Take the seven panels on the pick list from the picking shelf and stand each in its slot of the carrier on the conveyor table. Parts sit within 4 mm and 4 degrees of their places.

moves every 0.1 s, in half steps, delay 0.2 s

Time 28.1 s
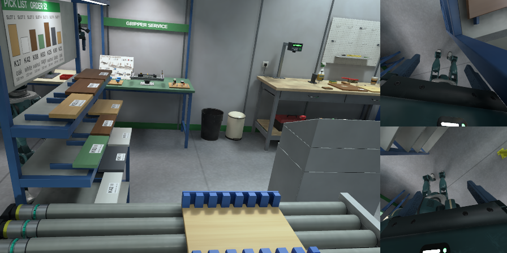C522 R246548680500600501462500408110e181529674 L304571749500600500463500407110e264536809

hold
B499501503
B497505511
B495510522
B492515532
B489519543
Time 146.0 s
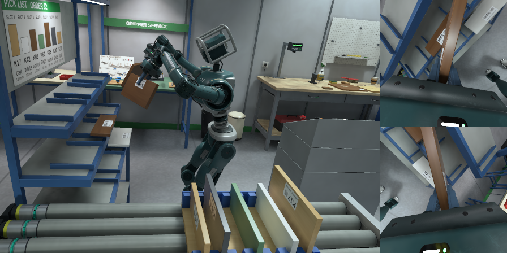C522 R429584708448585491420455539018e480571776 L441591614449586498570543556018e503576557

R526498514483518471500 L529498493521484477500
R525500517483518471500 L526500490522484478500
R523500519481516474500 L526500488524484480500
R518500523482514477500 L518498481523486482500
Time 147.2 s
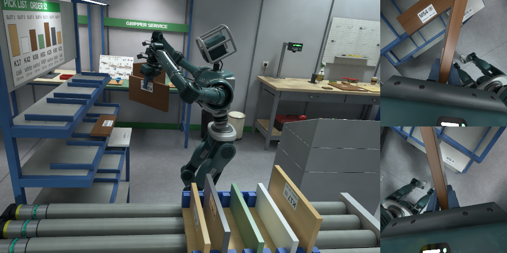C522 R437586719481595477423501564018e483576782 L449592606476595519562500579018e507580552

B502501504
B505503510
B508506517
B512509524
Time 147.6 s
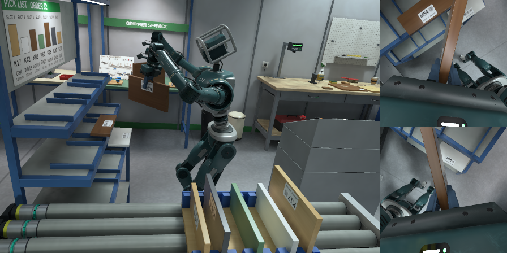C522 R436586717482595476422501563018e481576781 L449592605475595518561500579018e508580551

B515511530
B518513537
B521515544
B524517550
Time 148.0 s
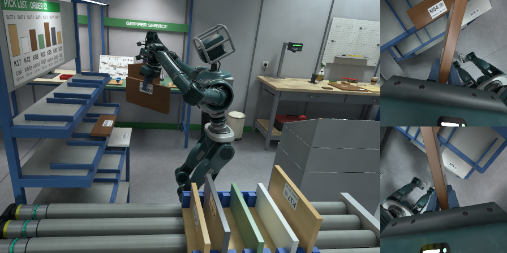C522 R428586702484595475417501556018e467576769 L450592591474595516554500584018e513580543

B526520556
B529522562
B531524566
B533525571
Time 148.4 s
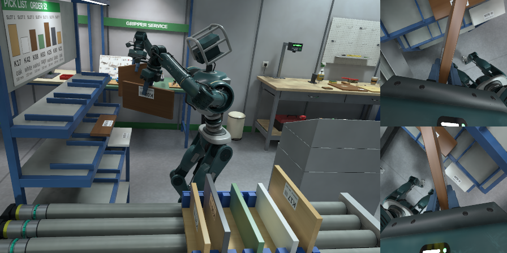C522 R415586672488595473409501542018e444576745 L455592566472595512540500592018e525580528

B534527575
B536528579
B538530581
B539530583
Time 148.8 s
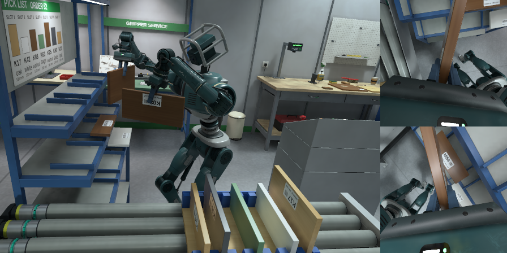C522 R406586629494595471402501522018e418576706 L468592534470595506519500598018e544580512

B540532586
B540532589
B540532588
R503494503498500500500 B540533589
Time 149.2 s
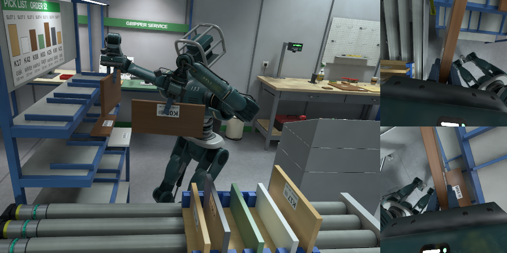C522 R408586578501595470400501497018e400576656 L490592502469595498495500600018e570580499

B541533588
B541532588
B540531586
B538530584
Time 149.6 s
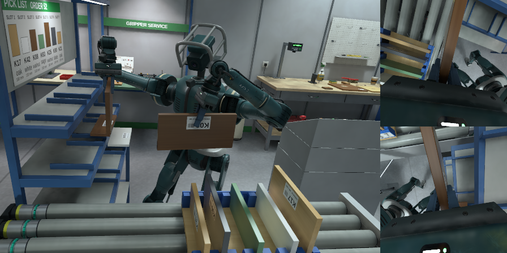C522 R422586528509595471404501472018e395576602 L522592475471595490469500595018e599580493

B537530581
L503496503 B536528578
B535527574
B533525570
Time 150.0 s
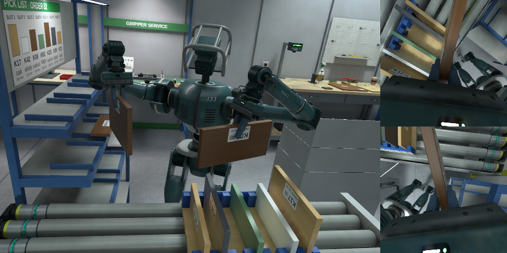C522 R447586487516595474413501450018e403576552 L556592458474595484448500585018e627580494

B530523565
B527521560
B526519555
B524517550
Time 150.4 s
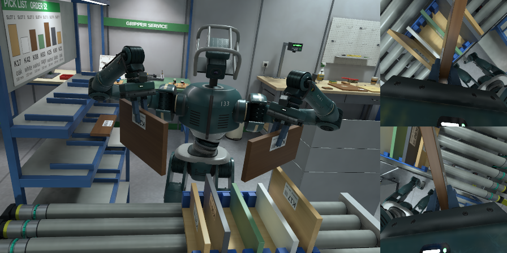C522 R473586458520595477425501434018e418576514 L586592451477595479433500574018e649580500

B520515543
B517513537
B514510529
B511507522
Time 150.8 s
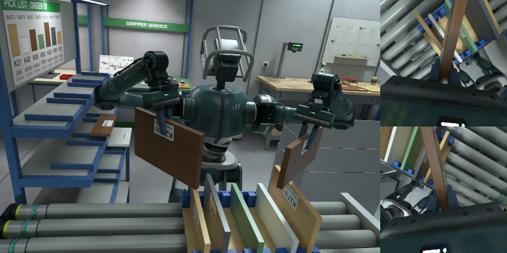C522 R494586442523595480434501425018e432576490 L607592450480595476423500564018e663580506

B508505515
B504503508
hold
hold
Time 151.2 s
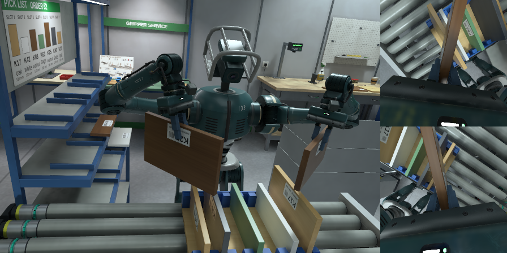C522 R502586436524595481438501422018e438576481 L614592450481595475420500561018e668580509

R499496502
hold
hold
hold
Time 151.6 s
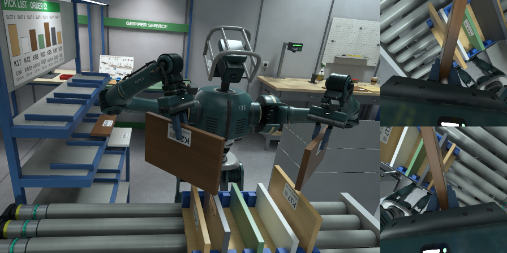C522 R502586437524595481438501422018e438576481 L614592450481595475420500561018e668580509

hold
L496488499500498500500
L489480496500494500500
L473478490502486500500
L459482483502478500500
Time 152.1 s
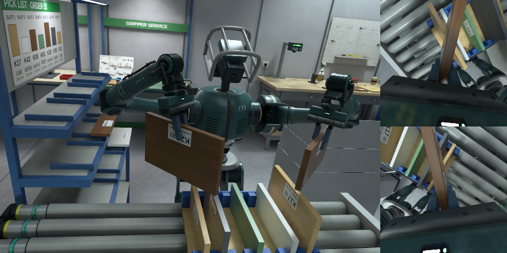C522 R502586437524595481438500422018e438576481 L614591449482595475420500560018e667579508

L445488474504470499500
L435494470504464499500
L429504469504462499500
L429512469504462499500
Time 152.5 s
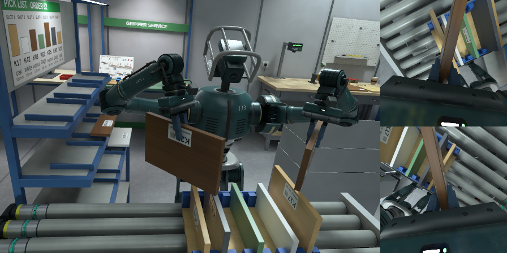C522 R502586437524595481438500422018e438576481 L605588445486596475410499544018e658574499

L431524469504464499500
L431536469504464499500e443490460
L429552469504462499500e441496460
L432562471504462499500e441506460
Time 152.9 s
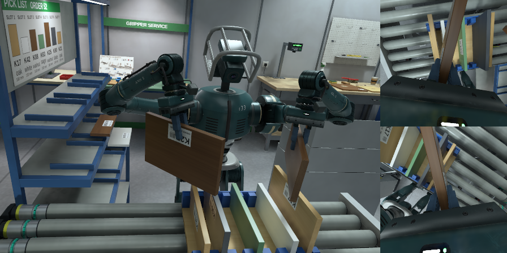C522 R502586437524595481438500422018e438576481 L590592438494597476402498518018e646572490

L439576475504468499500e448518463
L452586478504476499500
L470584486502484500500
L485574495502490500500
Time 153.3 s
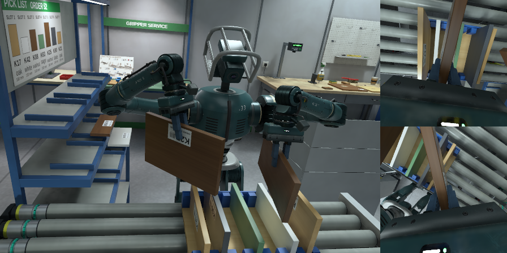C522 R502586436524595481438501422018e438576481 L576607432501598478400499493018e636575482

L494552501
L499530502
L500512502
hold
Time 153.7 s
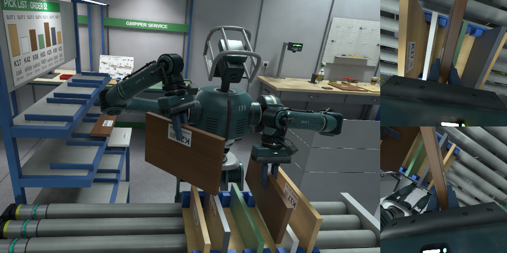C522 R502586436524595481438500422018e438576481 L573622430502598479401499487018e635581480

hold
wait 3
L500494502
hold
hold
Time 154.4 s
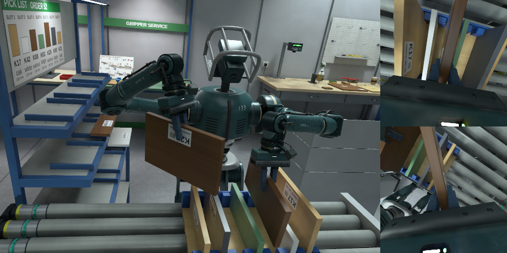C522 R502586436524595481438501422018e438576481 L573623430502598479401499487018e635581480

hold
L500510500500500502500
L502524500
L502532500
L500528500
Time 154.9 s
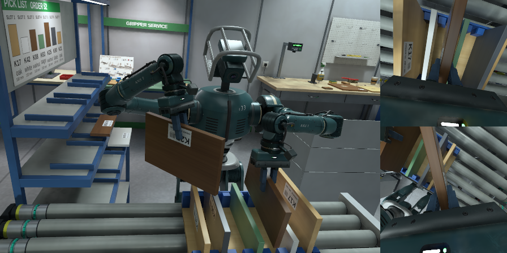C522 R502586437524595481438500422018e438576481 L573625430501598479401499487018e635583480

L500524498
L501518496498500500500e502506500
L500516500496500499500e504504501
L499516504494500499500e507504503
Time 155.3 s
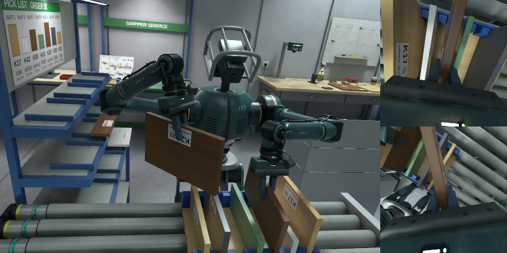C522 R502586437524595481438500422018e438576481 L573631429501598479401499487018e636586479

L499520506492500500500e509504504
L499522506492500500500
L499526506492500500500
L499530506494500499500
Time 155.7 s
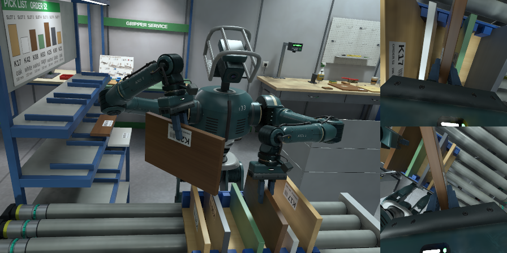C522 R502586437524595481438500422018e438576481 L573636430502597474401499487018e638587480

L499530506494500499500
L499526506
L499518506498500500500
L499510504
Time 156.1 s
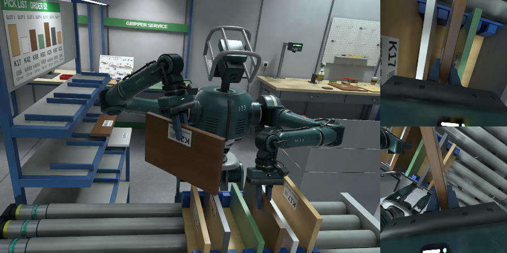C522 R502586436524595481438500422018e438576481 L573643431503595470401499487018e639590480

hold
hold
hold
L500500502500500500512
hold
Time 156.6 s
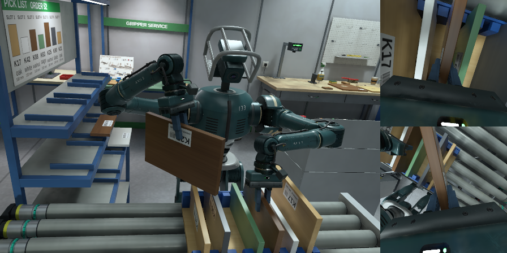C522 R502586437524595481438500422018e438576481 L573644431503595469401499487018e639591480

hold
hold
R504496499500502500500 L500496500
R508496500500504500500 L500488500
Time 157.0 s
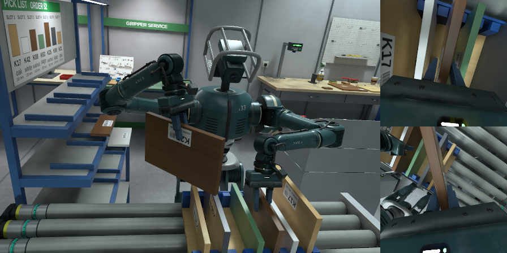C522 R502586437524595481438500422018e438576481 L573644431503595469401499487030e639591480

R520496497500510500500 L500472500
R534496494502518501500 L500452502
R549498490504524501500 L505432503500502500500
R561502488504528501500 L514416505500506500500e509456512
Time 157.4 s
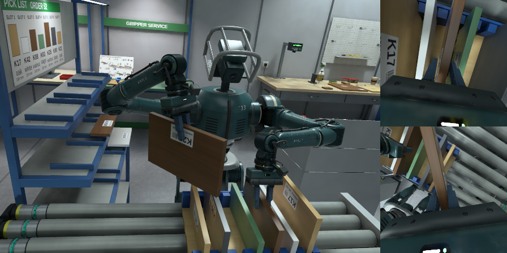C522 R506587436522595480432501427018e441575479 L573639431503595469401499487030e639588480

R569506486502532501500 L529414512500514500500
R573510487505536503500 L546422520500526500500
R573514487505536503500 L560442527502532500500
R572520485505534503500 L566454528502536500500
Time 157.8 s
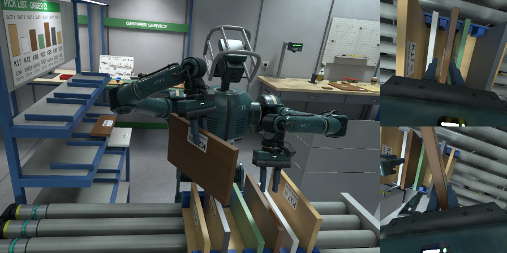C522 R519588433516596479417502445018e452571473 L578622434500595469400499497030e644581485

R571526485502534501500 L567464530500536500500
R571534487504536501500e565490479 L567472530500536500500
R569544488504534501500e565496479 L567478530500536500500
R567556488505532503500e565506479 L566482528500536500500
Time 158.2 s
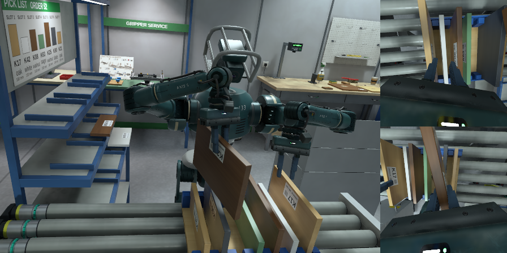C522 R534595429509597479405502468018e465569467 L592614440492595470403499523030e657582495

R555564489504526501500e551518480 L564488528500536500500
R536562494502518501500e531524484 L562492529501534498500
R516550498e512520491 L558492527501530498500
R504534501500502500500e501512496 L549496523500526500500
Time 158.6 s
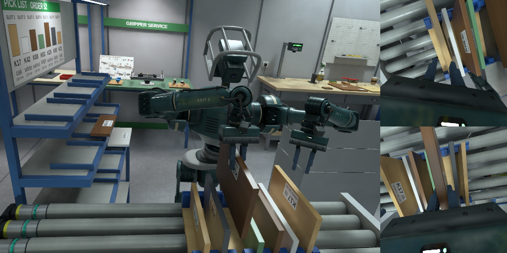C522 R546608427504598481401501487018e476572463 L606611446485595472412499547030e667585507

R500518502 L537498518500520500500
L523498511500514500500
L514500505
L507500503500502500500
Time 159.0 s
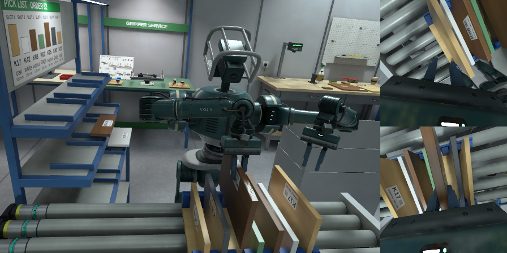C522 R547614427504598481401501488018e476574462 L614610449481595475420500560030e672587513

hold
hold
R500496500500502500500
hold
R500496502
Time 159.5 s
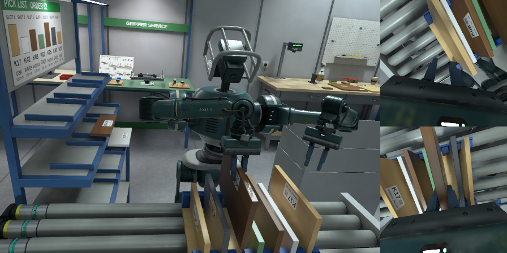C522 R547613427503598481401501488018e476574462 L615610450481595475421500561030e672587514

hold
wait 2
L498500500
hold
hold
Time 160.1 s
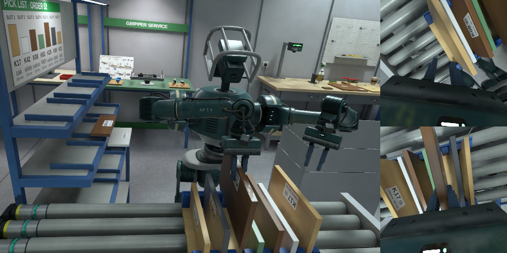C522 R547614427503598481401501489018e476574462 L615610450481595475420500561030e672587514

hold
R499508502502500500500
R499520502502500501500
R498530500
R500528498
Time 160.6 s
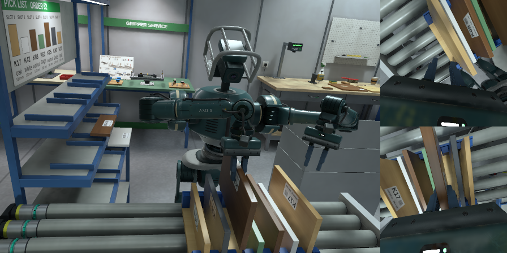C522 R546616427503598482401501489018e476575462 L614610450481595475420500561030e672587514

R501524498
R501518496498500500500
R500516500496500499500
R497516507494500499500
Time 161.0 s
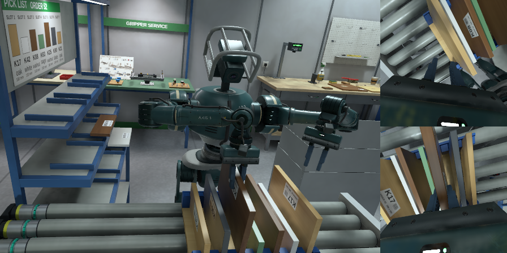C522 R547622426503598481401501489018e475578461 L614610450481595475420500561030e672587514

R498518509494500499500
R498522511494500499500
R498528511494500499500
R498530511494500499500
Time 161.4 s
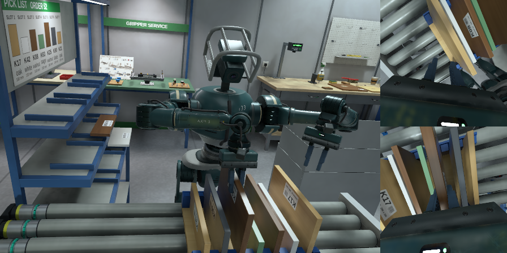C522 R546627428504597477401501489018e473580461 L614610450481595475420500561030e672587514

R498528511494500499500
R500524508e494502501
R499516506498500500500
R500508502
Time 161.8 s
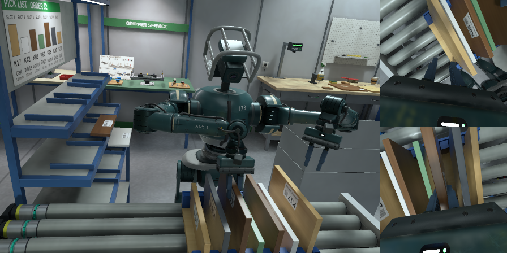C522 R546633429504596472401501489018e471583461 L614611450481595475420500561030e672587514

R500502502
hold
hold
R498504500500500500512
hold
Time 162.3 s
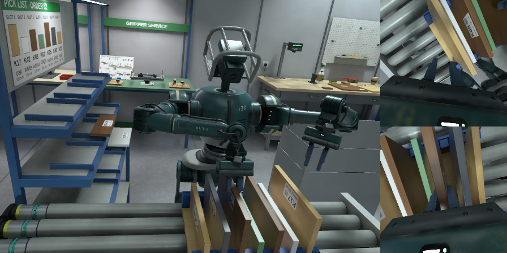C522 R546635430504596471401501489018e471583461 L614610450481595475420500561030e672587514

hold
hold
R500494500
R500486500
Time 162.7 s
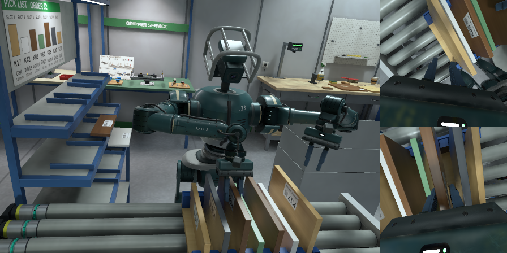C522 R546635430504596471401501489030e471583461 L614610450481595475420500561030e672587514

R501468504 L500500500
R500448510
R498430527
R493424549
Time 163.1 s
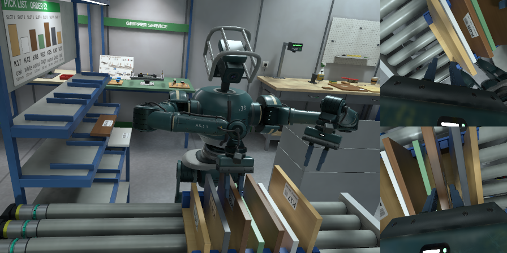C522 R546629431504596471401501489030e471580462 L614611450481595475420500561030e672587514

R492424555
R495428546
R497442530e499464513
R499460515
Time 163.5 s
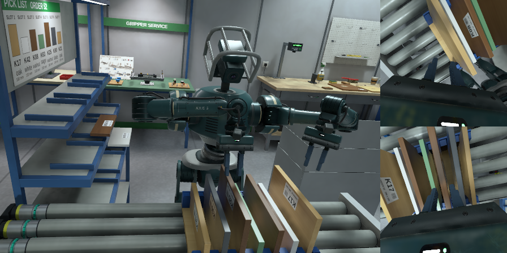C522 R545613440504596471401501489030e469573464 L614610450481595475420500561030e672587514

R499478504
hold
hold
hold
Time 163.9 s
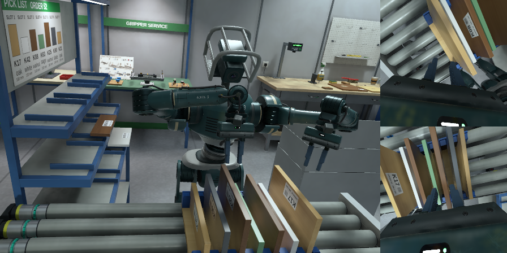C522 R545608442504596471401501489030e470569466 L614611450481595475420500561030e672587514

hold
hold
hold
hold
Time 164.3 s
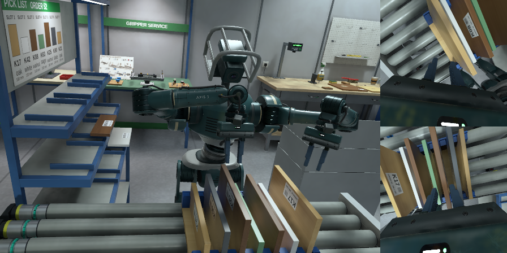C522 R545608442504596471401501489030e470569466 L614611450481595475420500561030e672587514

hold
hold
hold
hold
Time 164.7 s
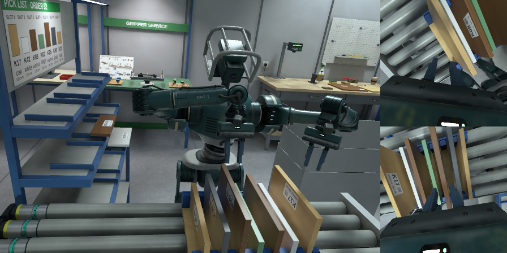C522 R545608442504596471401501489030e470569466 L614610450481595475420500561030e672587514

done
